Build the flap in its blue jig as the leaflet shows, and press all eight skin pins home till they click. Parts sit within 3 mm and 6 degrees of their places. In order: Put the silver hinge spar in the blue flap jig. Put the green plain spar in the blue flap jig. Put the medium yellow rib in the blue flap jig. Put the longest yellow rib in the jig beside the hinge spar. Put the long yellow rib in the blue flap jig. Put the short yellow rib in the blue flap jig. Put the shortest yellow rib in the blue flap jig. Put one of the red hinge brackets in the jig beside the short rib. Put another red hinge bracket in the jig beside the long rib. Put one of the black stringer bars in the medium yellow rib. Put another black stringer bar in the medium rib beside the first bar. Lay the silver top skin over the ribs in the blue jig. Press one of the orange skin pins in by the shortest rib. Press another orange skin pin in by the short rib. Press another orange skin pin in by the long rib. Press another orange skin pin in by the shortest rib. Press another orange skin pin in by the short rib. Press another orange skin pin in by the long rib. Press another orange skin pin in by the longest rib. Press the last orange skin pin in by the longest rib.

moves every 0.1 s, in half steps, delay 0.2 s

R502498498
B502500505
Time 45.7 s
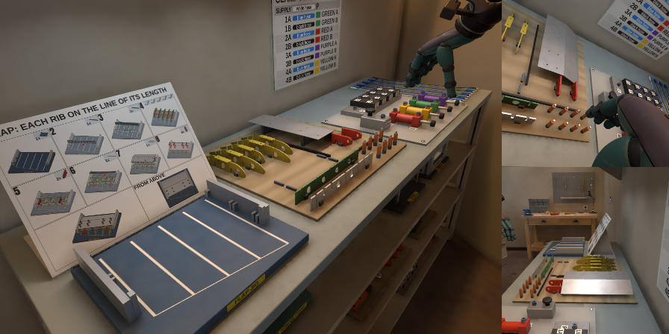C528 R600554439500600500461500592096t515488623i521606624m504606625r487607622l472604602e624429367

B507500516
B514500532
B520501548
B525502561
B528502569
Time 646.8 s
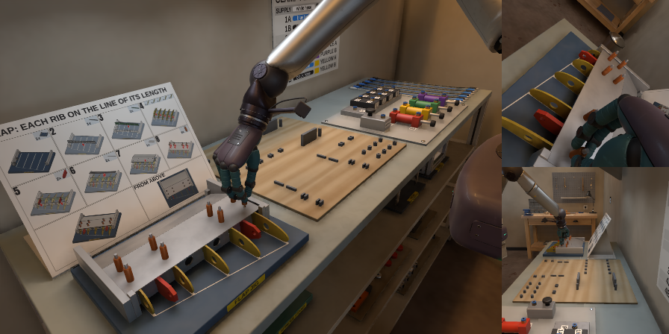C528 R492590392501600502433502426003t515536624i524555625m506553625r490542558l478541553e574480417

R502506500m500495497r499501498
Rt499507498l500501499
R504506500
hold
hold
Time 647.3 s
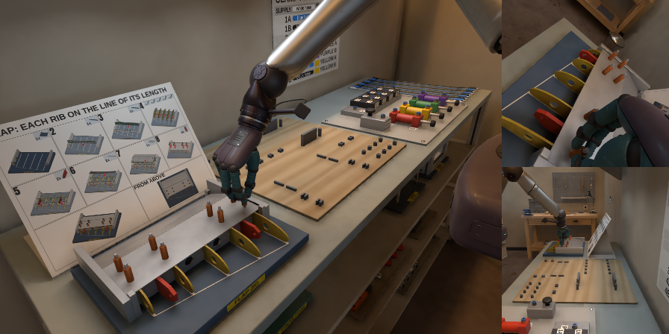C528 R491590392501600502433502426002t515536624i524555625m506553624r490543557l478542551e574481417

R504506500
hold
hold
R504506500
hold
R504506498
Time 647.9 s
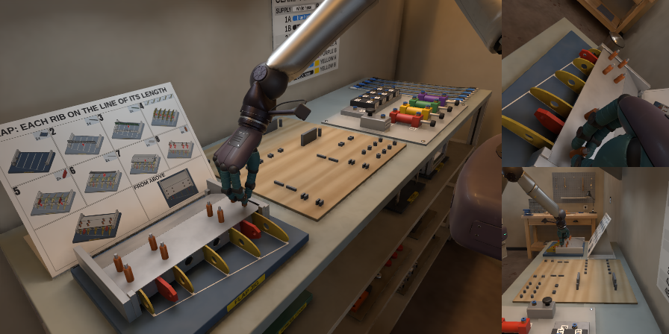C528 R491591392501600502433502426002t515536624i524554625m506553624r489543556l478542551e574481417

R504506498
hold
R504506500
hold
hold
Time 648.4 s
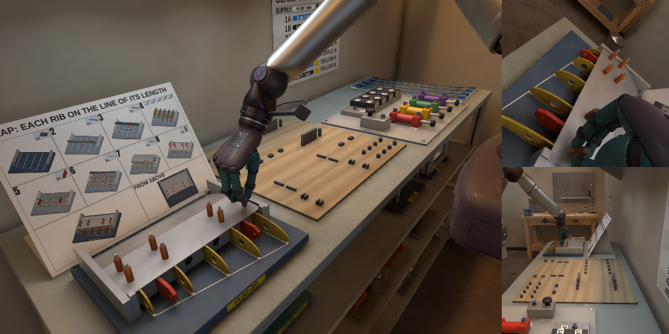C528 R491591392501600502433502426002t515536624i524554625m506552624r489543556l478542551e574481417

R504506500t500512496i499496498m500495498
R504508500t500513496i499495498m500494498
R504510500
hold
R506510498
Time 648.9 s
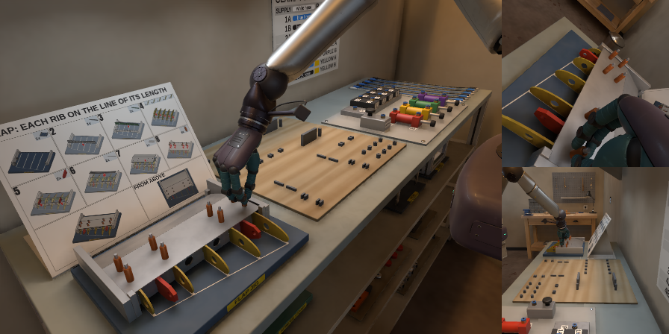C528 R491591392501600502433502426002t515536624i524554625m506552624r489543556l478542551e574481417

hold
R506508498
R504508498
R504510498
hold
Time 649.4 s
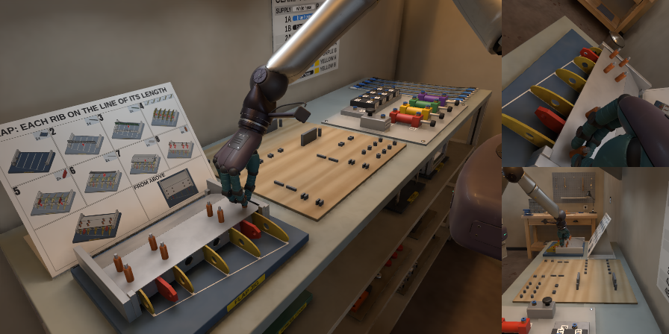C528 R491592392501600502433502426002t515537624i524554625m507553624r489543556l478542551e573482418

hold
hold
R506504500t500506498i499498499m500497498
R504500500t499500500i500499500m500499500
R504498500t500498500i500502500m500502500
R504494498t500496500i500504500m500504500
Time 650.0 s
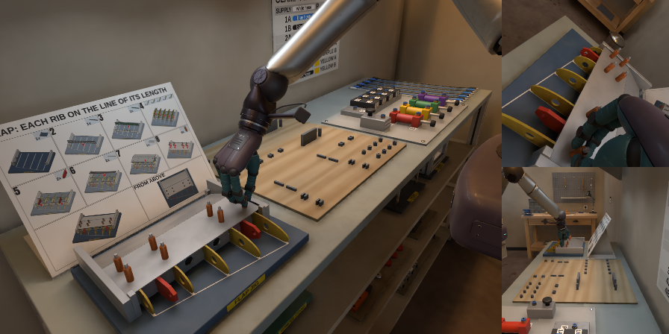C528 R491592392501600502433502426002t516536624i524555625m507553624r489543556l478542551e573482418

Rt500493500i501509500m500512501r500499502l500499501
Ri500509500m500513501r501497504l501497503
Rt500497500i499506500r500499503l500499503
Ri499502500m500502500r500497504l501499505
Rr500499505
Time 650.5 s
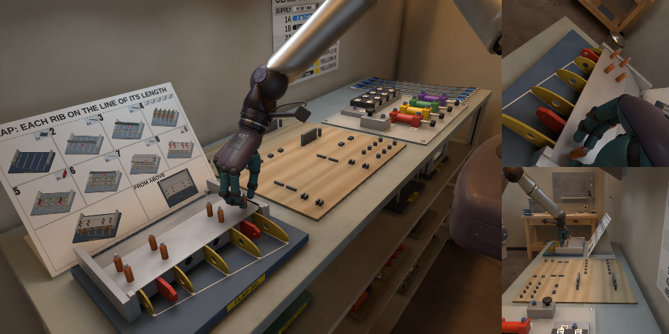C528 R492592392501600502433502426019t515529624i525563625m507563625r490542558l478541553e573482417

Rm500498500l501499504
Rr500501503l500500502
R502492500
R502484500l500500501
R502470500r500500501
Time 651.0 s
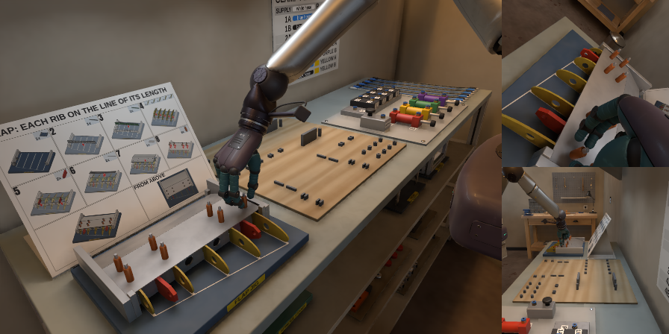C528 R492592392501600502433502426021t515529624i524565625m507565625r490540565l479539559e573482417

R504460500
R502452500
R502452500
R500452500
R500456500
